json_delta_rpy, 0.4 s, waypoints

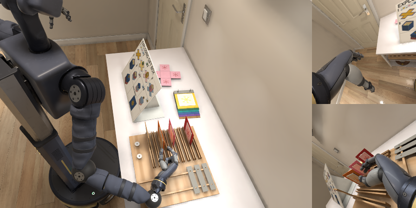R 233 -508 100, 58 81 0, 81 -58 7, 16, tips 15 31 124, 24 62 126, 6 62 126, -10 40 66, -21 39 60. L 317 374 342, 0 0 -100, -100 0 0, 96, tips 15 12 123, 21 -106 124, 4 -106 125, -13 -107 122, -28 -104 102. Base. Camera -168 -729 1002, 50 38 -78, 66 -75 6

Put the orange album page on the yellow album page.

{"right": {"position": {"x": 22.8, "y": 32.8, "z": 0.7}, "thumb": {"thumb_x": 0.1, "thumb_y": -0.3, "thumb_z": -0.1}, "index": {"index_x": 0.0, "index_y": -0.4, "index_z": -0.1}, "middle": {"middle_x": 0.0, "middle_y": 0.2, "middle_z": 0.1}, "ring": {"ring_x": -0.3, "ring_y": 0.1, "ring_z": 0.4}, "little": {"little_x": 0.7, "little_y": 0.1, "little_z": -0.5}}, "left": {"position": {"x": -0.2, "y": 0.0, "z": -0.1}}, "base": {"forward": 0.1, "left": -0.1, "turn_left": 0.0}}
